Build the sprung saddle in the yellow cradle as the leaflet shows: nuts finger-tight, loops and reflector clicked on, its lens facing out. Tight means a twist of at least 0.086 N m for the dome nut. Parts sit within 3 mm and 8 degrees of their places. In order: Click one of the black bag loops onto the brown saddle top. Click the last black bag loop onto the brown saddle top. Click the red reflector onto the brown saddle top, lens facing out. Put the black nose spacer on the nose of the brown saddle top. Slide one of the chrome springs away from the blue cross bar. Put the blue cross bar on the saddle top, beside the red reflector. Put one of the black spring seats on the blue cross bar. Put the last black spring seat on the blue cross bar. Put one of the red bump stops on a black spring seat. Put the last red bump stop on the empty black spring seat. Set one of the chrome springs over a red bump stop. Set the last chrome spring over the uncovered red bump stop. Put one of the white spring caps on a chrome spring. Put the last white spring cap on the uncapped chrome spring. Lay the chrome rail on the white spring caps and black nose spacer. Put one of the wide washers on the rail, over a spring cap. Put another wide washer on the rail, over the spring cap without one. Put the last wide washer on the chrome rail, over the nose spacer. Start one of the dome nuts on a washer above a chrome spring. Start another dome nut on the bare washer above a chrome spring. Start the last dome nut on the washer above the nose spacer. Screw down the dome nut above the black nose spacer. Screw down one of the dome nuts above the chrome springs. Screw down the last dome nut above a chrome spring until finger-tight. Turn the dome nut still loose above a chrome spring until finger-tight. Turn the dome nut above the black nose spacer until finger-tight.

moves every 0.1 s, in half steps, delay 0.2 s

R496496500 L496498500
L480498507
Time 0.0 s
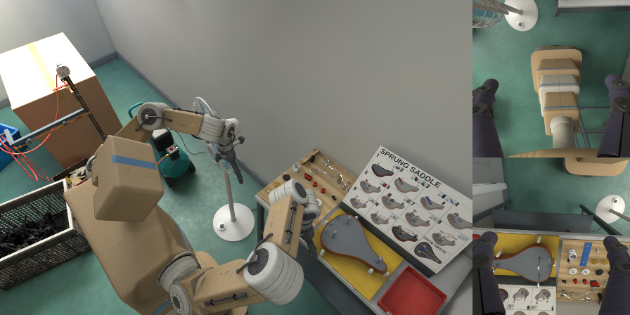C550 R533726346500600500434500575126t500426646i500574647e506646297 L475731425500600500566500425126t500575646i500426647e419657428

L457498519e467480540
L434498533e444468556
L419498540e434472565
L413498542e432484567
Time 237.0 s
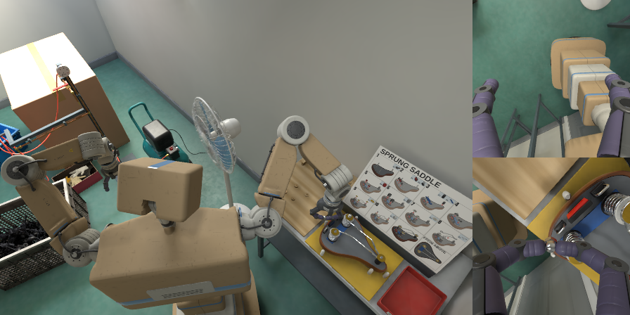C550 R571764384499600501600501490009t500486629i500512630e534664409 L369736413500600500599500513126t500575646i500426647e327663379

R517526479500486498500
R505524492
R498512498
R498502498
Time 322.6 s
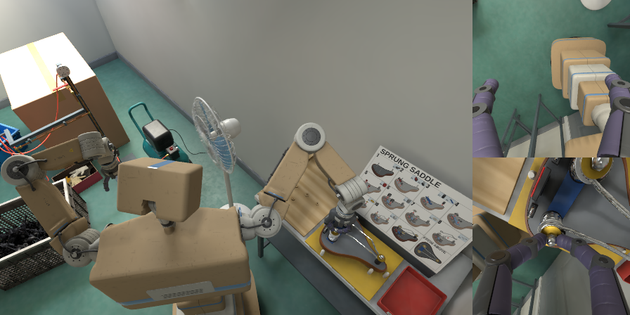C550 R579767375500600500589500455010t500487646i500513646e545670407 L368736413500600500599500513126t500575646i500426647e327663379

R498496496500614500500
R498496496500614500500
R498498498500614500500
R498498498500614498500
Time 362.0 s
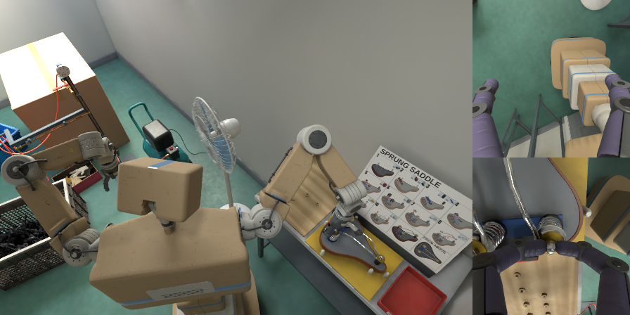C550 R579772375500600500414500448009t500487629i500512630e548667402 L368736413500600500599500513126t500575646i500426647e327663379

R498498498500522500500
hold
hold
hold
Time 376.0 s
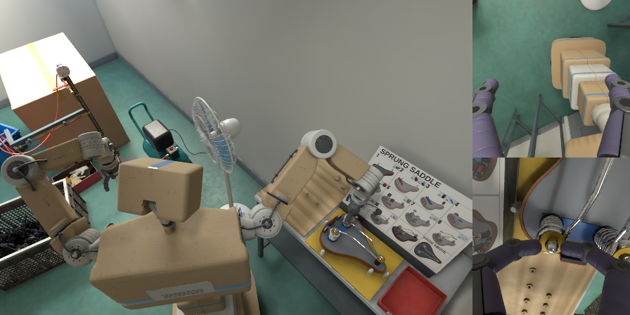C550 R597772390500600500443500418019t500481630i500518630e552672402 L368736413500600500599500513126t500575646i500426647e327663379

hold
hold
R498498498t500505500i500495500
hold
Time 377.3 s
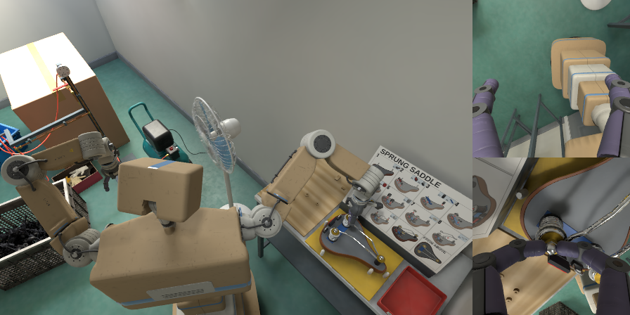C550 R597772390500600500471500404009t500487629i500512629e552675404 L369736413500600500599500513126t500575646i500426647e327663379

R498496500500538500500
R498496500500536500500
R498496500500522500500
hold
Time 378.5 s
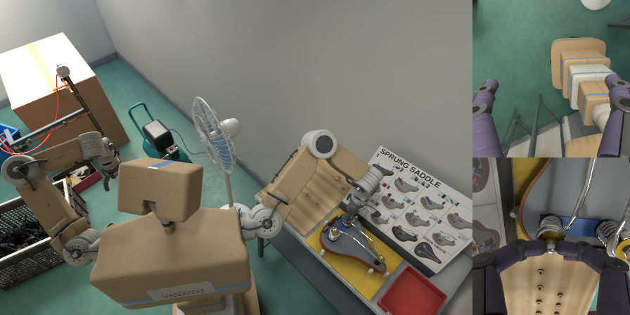C550 R597772390500600500426500432009t500487629i500512630e552672402 L369736413500600500599500513126t500575646i500426647e327663379

hold
hold
R498496498500514500500
R498496498500528500500
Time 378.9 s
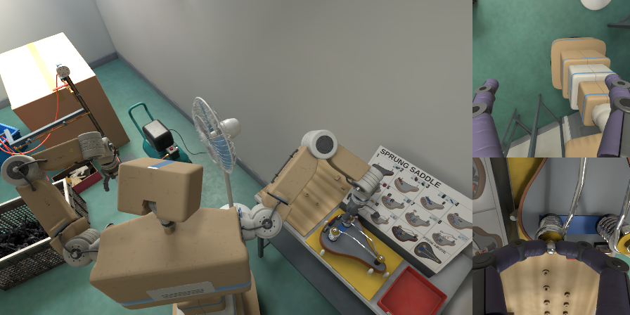C550 R597772390500600500421500439008t500487629i500512630e552671402 L368736413500600500599500513126t500575646i500426647e327663379

R498498498500534500500
R498498498500532500500
R498496498500520500500e501492492
hold
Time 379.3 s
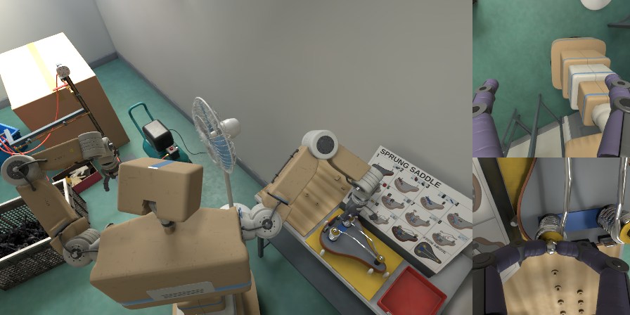C550 R597772390500600500411500455009t500487629i500512630e552671401 L369736413500600500599500513126t500575646i500426647e327663379

hold
hold
hold
R498498498500514500500
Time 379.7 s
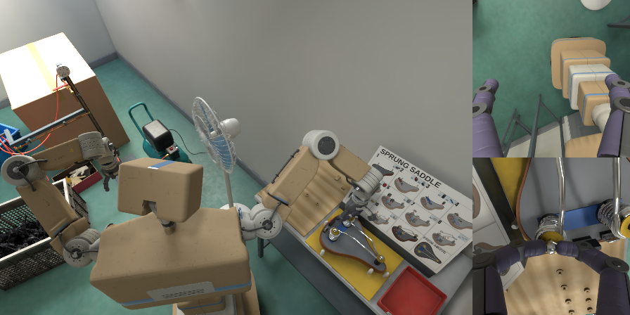C550 R597772390499600500408499460009t500487629i500512630e552670400 L369736413500600500599500513126t500575646i500426647e327663379

R498498498500528498500
R498496498500534498500
R498496498500532500500
R498498498500520500500
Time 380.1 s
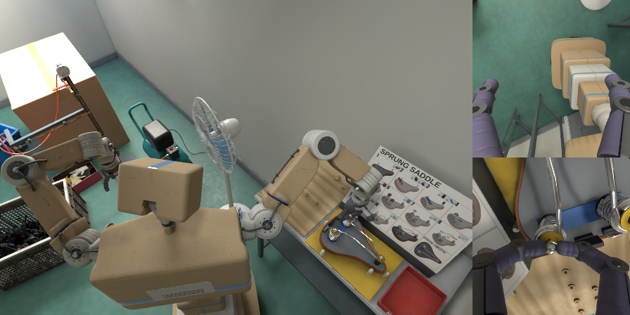C550 R597772390500600500404500472009t500487629i500512630e552669400 L368736413500600500599500513126t500575646i500426647e327663379

R498498498502508500500
hold
hold
hold
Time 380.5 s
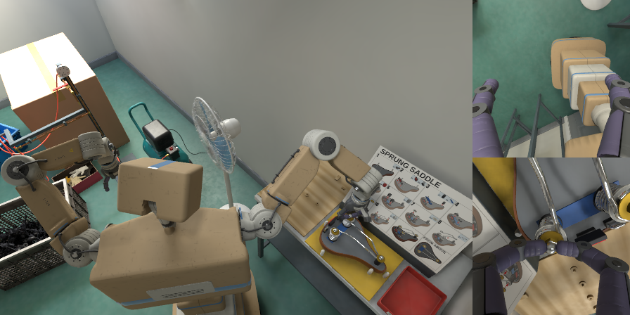C550 R597772390500600500401500483009t500487629i500512630e552668399 L368736413500600500599500513126t500575646i500426647e327663379

R498498498500514500500
R498498498500528500500
R498498498500534500500
R498498496500532500500
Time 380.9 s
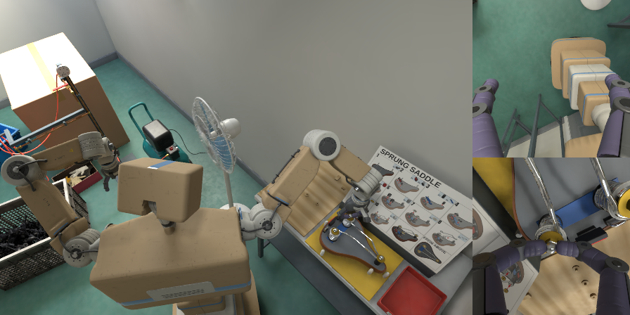C550 R597772390500600500401500489009t500487629i500512630e553668399 L369736413500600500599500513126t500575646i500426647e327663379

R498498498500520500500
hold
hold
hold
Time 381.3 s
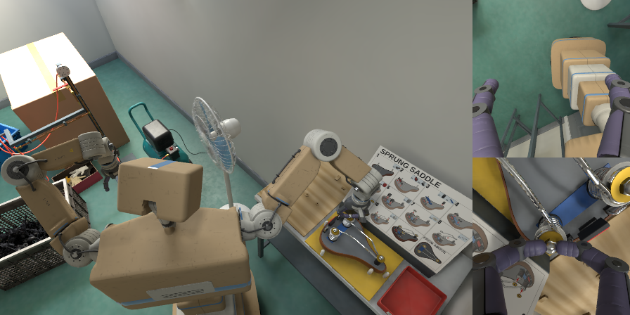C550 R597772390500600500400500507009t500486630i500512630e553667397 L369736413500600500599500513126t500575646i500426647e327663379

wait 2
Rt500511493i500482488
Rt500504497i500492496
Rt500499500i500501500
Rt500497500i500503500
Rt500495500i500505500
hold
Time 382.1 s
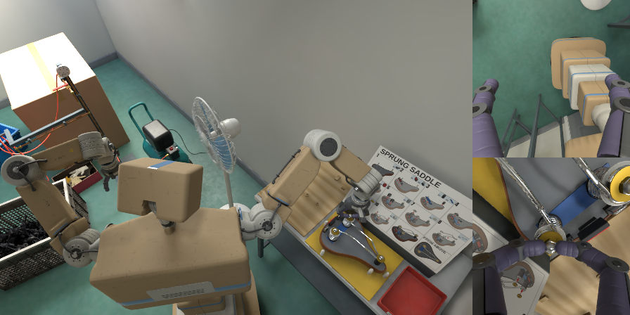C550 R597772390500600500400500507010t500486629i500512630e553667397 L368736413500600500599500513126t500575646i500426647e327663379

Rt500498500
hold
R500494496
R500478496i500501500
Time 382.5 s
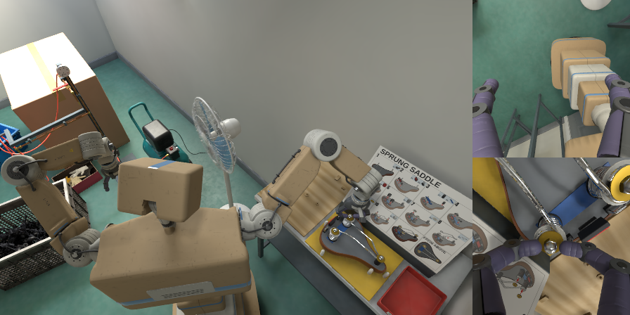C550 R597772390500600500400500507019t500481629i500517630e553667397 L369736413500600500599500513126t500575646i500426647e327663379

R501462492500496500500
R508454473500482500500
R519456451500462500500
R535470421500440500500
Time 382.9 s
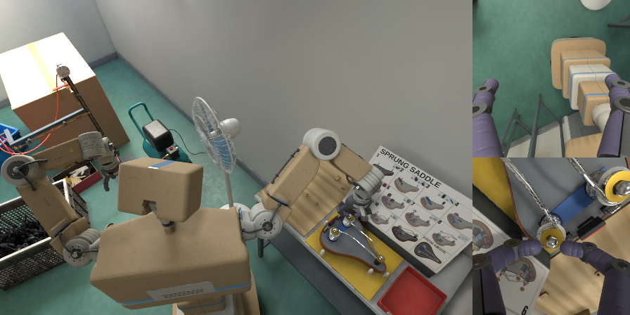C550 R597769389500600500400500507019t500481629i500517630e552665397 L369736413500600500599500513126t500575646i500426647e327663379

R547482398500420500500
R548488388500414500500
R547488393500416500500
R541488403500424500500
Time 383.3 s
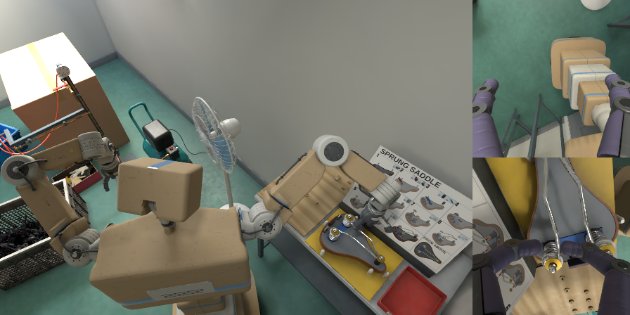C550 R606762371500600500409500458020t500481629i500518630e557666391 L369736413500600500599500513126t500575646i500426647e327663379

R536494415500432500500
R526512438500452498500
R515530461500470498500
R509532479500484498500
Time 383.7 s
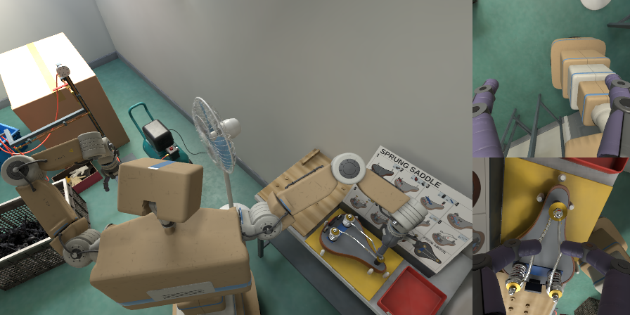C550 R614761352499600500443499418020t500481629i500518630e568672378 L369736413500600500599500514126t500575646i500426647e327663379

R501524490
R498512496
R498502498500500500500
hold
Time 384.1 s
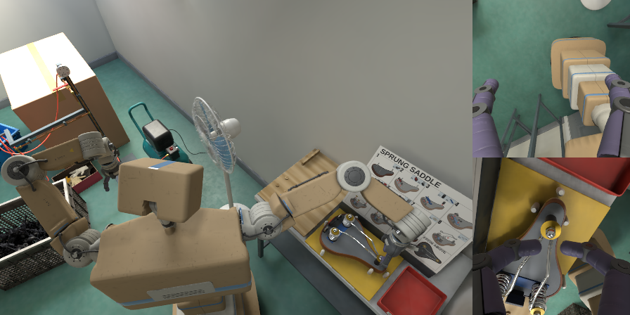C550 R616768349500600500451500413020t500481629i500518630e572678375 L369736413500600500599500513126t500575646i500426647e327663379

hold
R500510498500498500500
R502522498500496500500
R502526498
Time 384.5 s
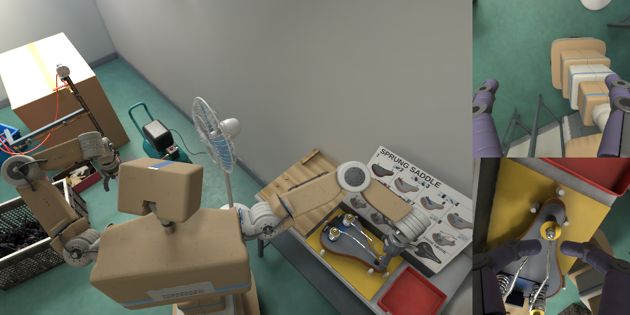C550 R616768349500600500452500412020t500481629i500518630e572678375 L369736413500600500599500513126t500575646i500426647e327663379

R500524498502498498500
R498518496
R498514498
R498508498500500500500
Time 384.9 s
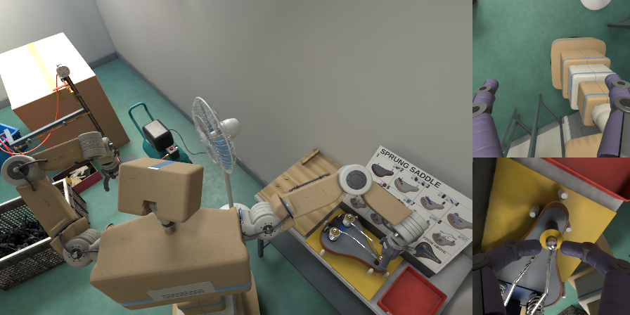C550 R617774349500600500454500411020t500481629i500518630e574681374 L369736413500600500599500513126t500575646i500426647e327663379

hold
hold
Rt500505500i500495500
R498496498
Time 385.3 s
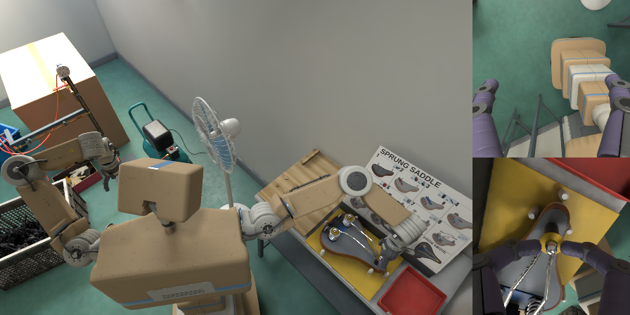C550 R617776349500600500454500411020t500481629i500518630e574683374 L369736413500600500599500513126t500575646i500426647e327663379

hold
Rt500503500i500495500
Rt500500499i500496498
Rt500506496i500488493
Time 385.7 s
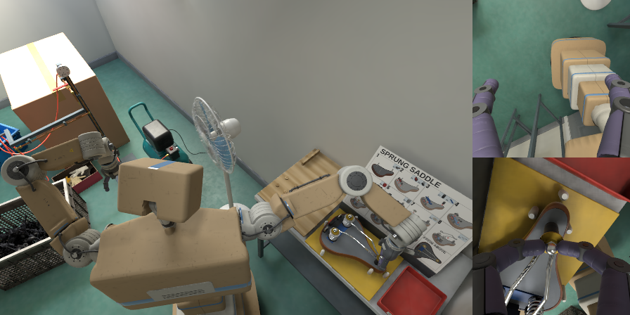C550 R616776349500600500454500411012t500486630i500514631e574683374 L369736413500600500599500513126t500575646i500426647e327663379

Rt500511492i500480486
Rt500513492i500480486
R498496498500506500500t500514492i500478486
R498496498500532500500
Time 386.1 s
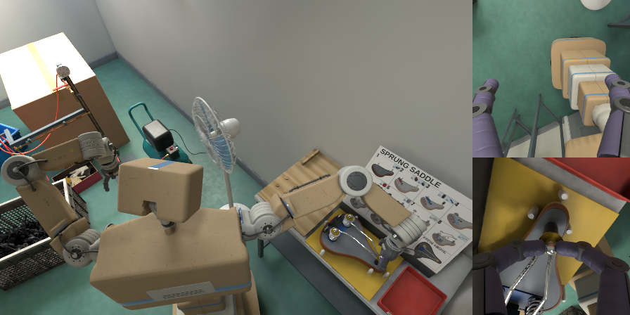C550 R616776348500600500454500411009t500486629i500512630e574683374 L369736413500600500599500513126t500575646i500426647e327663379

R498496498500560500500i500478485
R498498498500576500500
R498498498500578500500e500496498
R500498498500578500500e500504502
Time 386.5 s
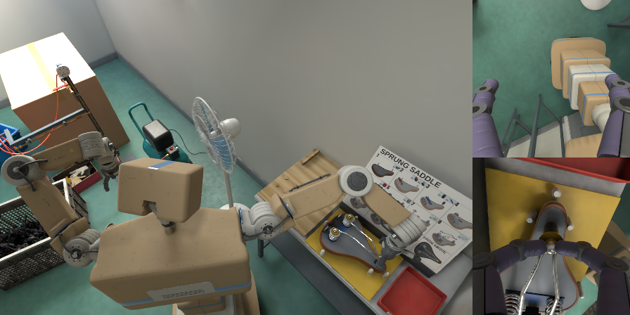C550 R616776348500600500430500429008t500487629i500512630e574681374 L369736413500600500599500513126t500575646i500426647e327663379

R500498498500578500500
R500498498500578498500e500502502
R500498498500576500500
R498498498500562500500e500502502
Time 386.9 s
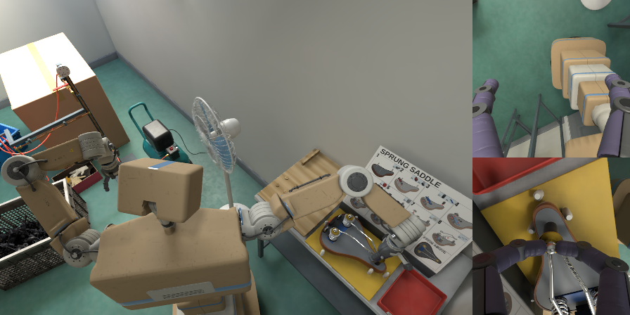C550 R616776349500600500404500471008t500487629i500512630e574681373 L368737413500600500599500513126t500575646i500426647e327663379

R498496498500542500500
R500496498500520500500e500506506
hold
hold
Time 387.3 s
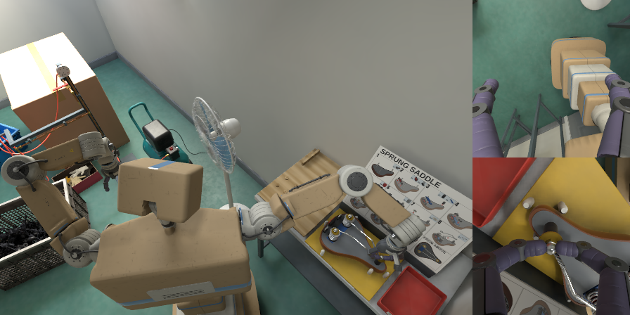C550 R616776349500600500401500517008t500487629i500512630e574681373 L369736413500600500599500513126t500575646i500426647e327663379

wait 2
Rt500507496i500488493
Rt500501500i500499500
Rt500498500i500502500
R498498498t500496500i500504500
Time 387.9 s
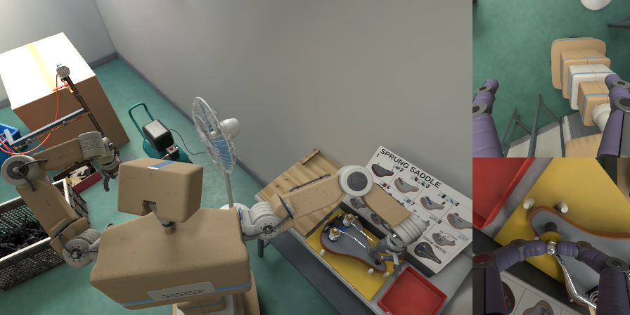C550 R617776349500600500402500518008t500487629i500512630e574682374 L369736413500600500599500513126t500575646i500426647e327663379

Rt500495500i500504500
hold
Rt500499500i500503500
Ri500502500
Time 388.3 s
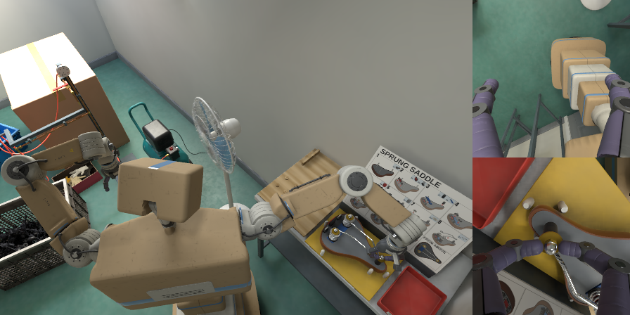C550 R617776349500600500402500518017t500482630i500516631e574682374 L369736413500600500599500513126t500575646i500426647e327663379

R498496496500480500500
R498496498500440500500
R498498498500412500500
R498498498500402500500
R498498496502402500500
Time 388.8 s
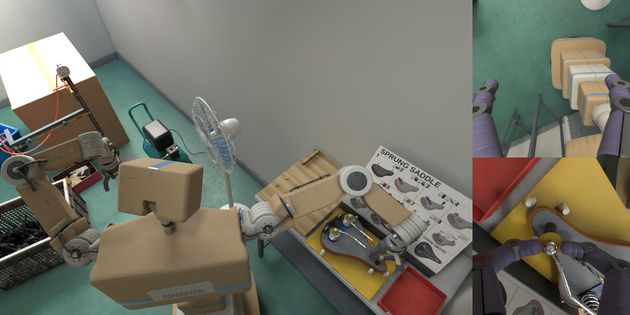C550 R617776349500600500400500499019t500482630i500518631e574683375 L369736413500600500599500513126t500575646i500426647e327663379

R498496496502402500500
R500496496500422500500
R498498498500462500500
hold
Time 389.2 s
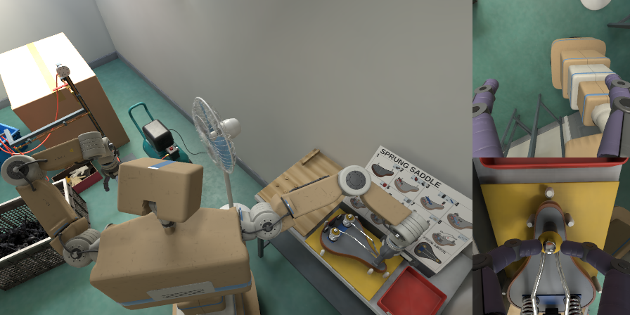C550 R616776349500600500426500433019t500482630i500518631e575687376 L369736413500600500599500513126t500575646i500426647e327663379

hold
Rt500505500i500495500
hold
Ri500495500
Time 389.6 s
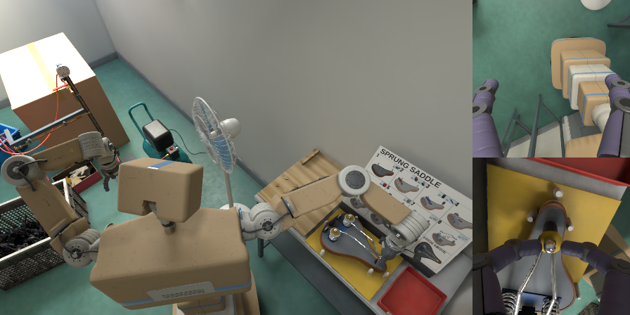C550 R616776349500600500438500421019t500482630i500518631e575687377 L369736413500600500599500513126t500575646i500426647e327663379

Rt500498500i500495500
Ri500498500
Rt500505497i500492495
R500496498500508500500t500511494i500485490
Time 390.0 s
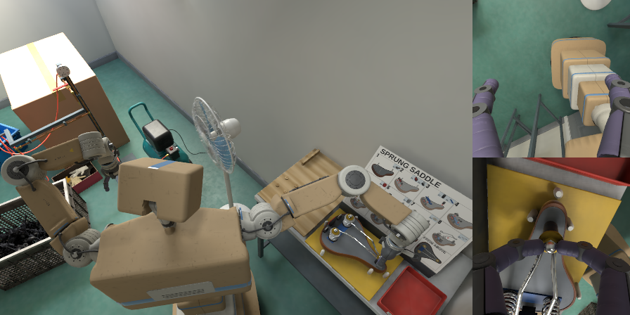C550 R616776349500600500438500422012t500484630i500513631e575687377 L369736413500600500599500513126t500575646i500426647e327663379

R500496498500524500500t500515491i500479485
R500496498500536498500
R498496498500538498500t500514492i500478486
R498496498500540500500i500478485
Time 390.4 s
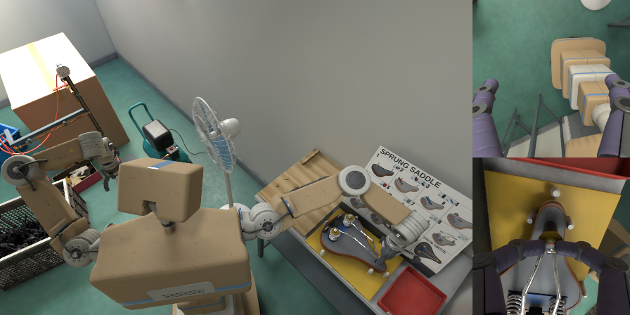C550 R616776349500600500430500429009t500486629i500511630e575687376 L369736413500600500599500513126t500575646i500426647e327663379

R498496498500540500500t500514491
R498498496500530500500
R500498496500516500500
hold
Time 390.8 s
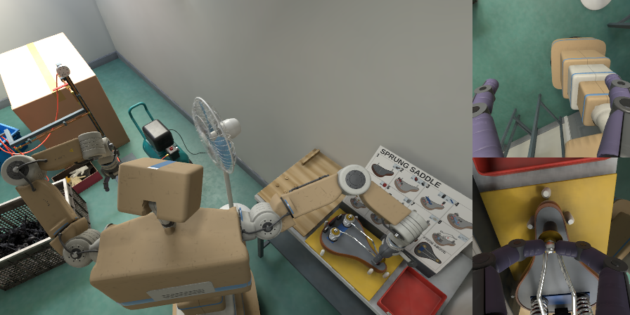C550 R616776349500600500413500451008t500486630i500511630e574686376 L369736413500600500599500513126t500575646i500426647e327663379

hold
R500498498502514500500
R498498498502526500500
R498498498500532500500
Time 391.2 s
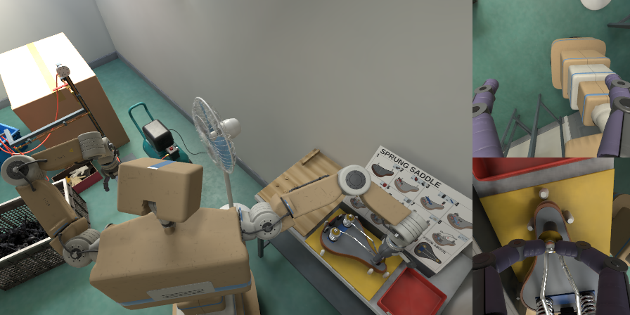C550 R616776349500600500410500456008t500486630i500511630e574685376 L368736413500600500599500513126t500575646i500426647e327663379

R498498498500532500500
R498498498500520500500
hold
hold
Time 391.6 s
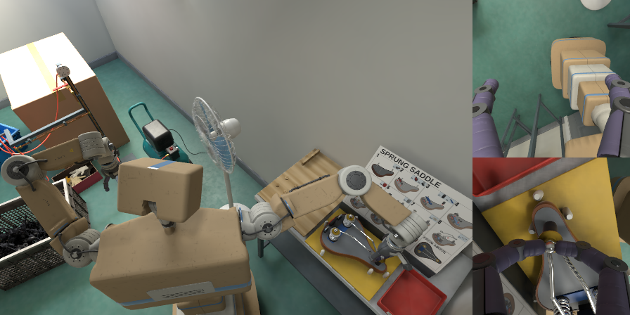C550 R616776349500600500403500476009t500486630i500511630e574684375 L369736413500600500599500513126t500575646i500426647e327663379

R498498498500502500500
R498498498500504500500
R498498498500514500500
R498498498502528500500
R498498498502534500500
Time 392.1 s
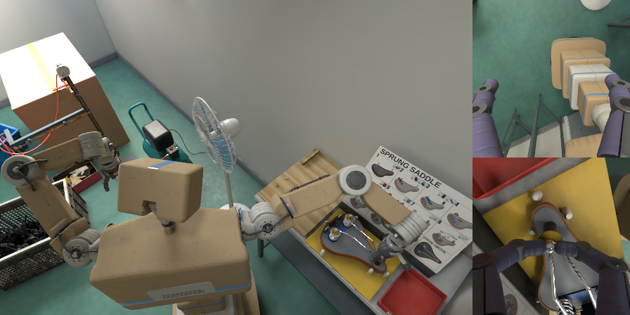C550 R616776349500600500402500478009t500486630i500511630e574684375 L369736413500600500599500513126t500575646i500426647e327663379

R500498496500532500500
R500498498500520500500
hold
R498498498
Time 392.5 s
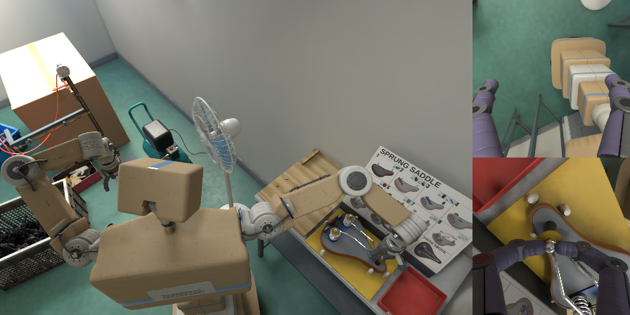C550 R616776349500600500400500495009t500486630i500511630e574683374 L369736413500600500599500513126t500575646i500426647e327663379

R498498498500502500500
hold
Rt500512493i500482489
Rt500504498i500493497
Rt500499500i500501500
Rt500497500i500503500
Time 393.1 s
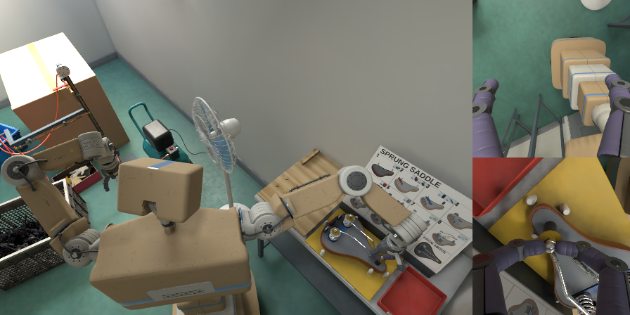C550 R616776349500600500400500501009t500486630i500512631e574683374 L369736413500600500599500513126t500575646i500426647e327663379

Rt500494500i500505500
Ri500504500
Rt500498500i500504500
hold
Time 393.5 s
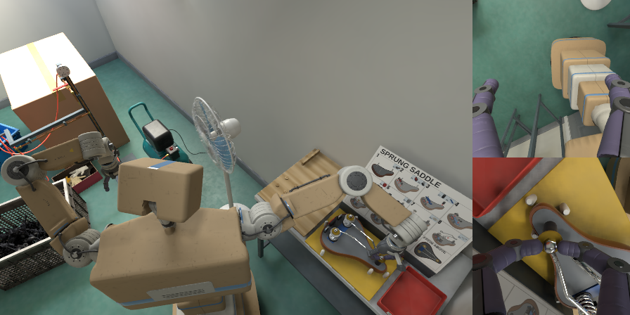C550 R616776349500600500400500502015t500482630i500514631e574683374 L369736413500600500599500513126t500575646i500426647e327663379

R498494496
R498476496
R498458498t500501500
R496440498500498498500
R492430499500492500500t500495500i500505500
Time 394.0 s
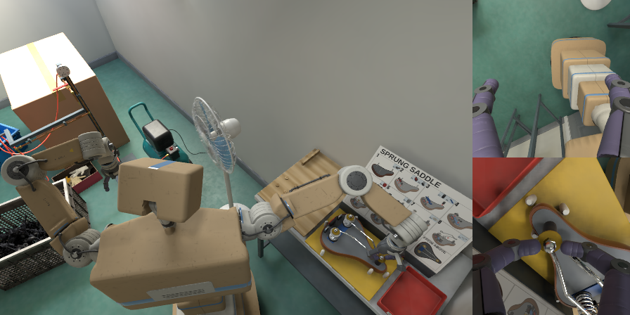C550 R616774349500600500400500502021t500480630i500518631e574682375 L369736413500600500599500513126t500575646i500426647e327663379

R476424500500478500500t500485501i500517504
R462426501500462500500t500483509i500521513e469452520
R448430502500450500500t500482514e459442521
R442436502500446502500i500511509e457446521
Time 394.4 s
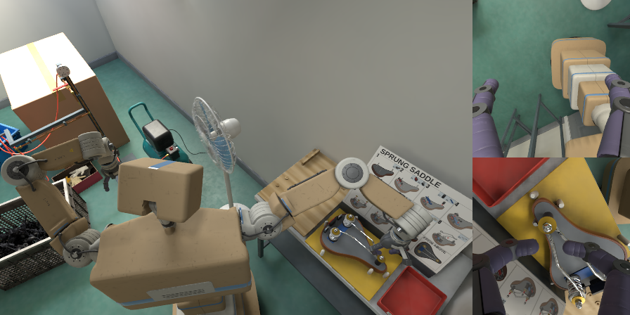C550 R614761349500600500400500494032t500475631i500523632e570675377 L369736413500600500599500513126t500575646i500426647e327663379

R446446502500450502500e461456519
R458458501500458502500e467464514
R470470498500472502500e477478510
R480480497500482502500
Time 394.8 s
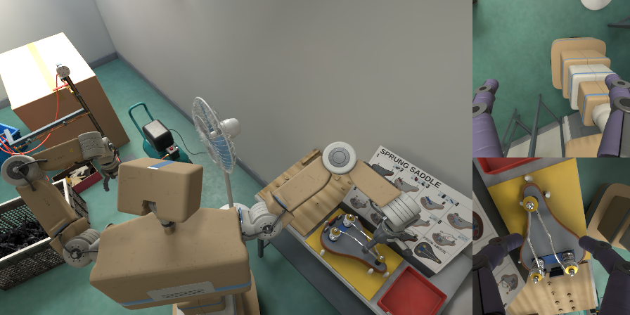C550 R603748350501600500409501459068t500458645i500542645e561664382 L368736413500600500599500513126t500575646i500426647e327663379

Rt500499500
hold
R498496498
R498496498
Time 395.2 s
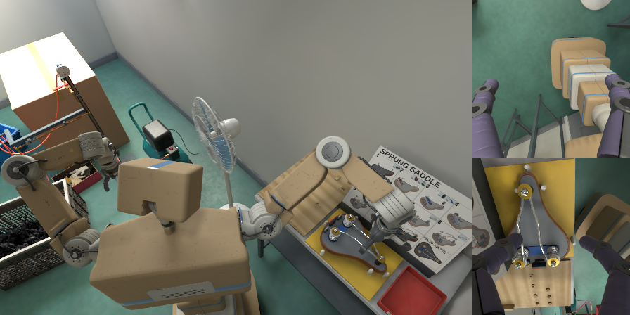C550 R599743350500600500416500445069t500457645i500543645e558661384 L369736413500600500599500513126t500575646i500426647e327663379

hold
hold
hold
hold
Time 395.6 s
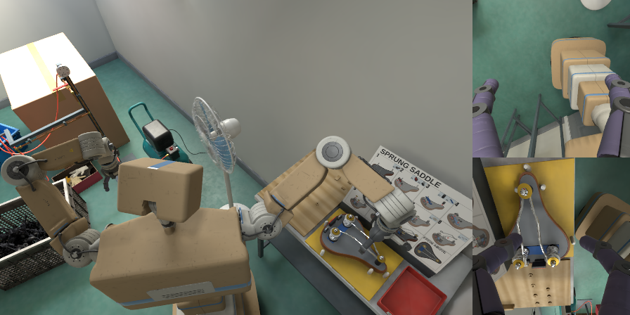C550 R599743350500600500416500445069t500457645i500543645e558661384 L369736413500600500599500513126t500575646i500426647e327663379

hold
hold
hold
hold
